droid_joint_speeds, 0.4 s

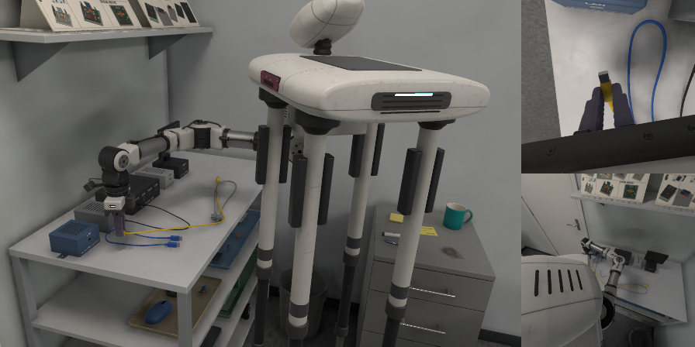R joints -53 90 -88 82 89 -92 60, 195 586 72, 1 0 -100, 97 -24 1, 13. Torso joints 606. Base. Camera -950 537 686, 89 -29 -36, -30 -95 4

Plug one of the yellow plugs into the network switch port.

[-0.16, -0.05, 0.00, -0.33, -0.06, 0.02, 0.34, 1.00, 0.001, 0.000, 0.000, 0.000]
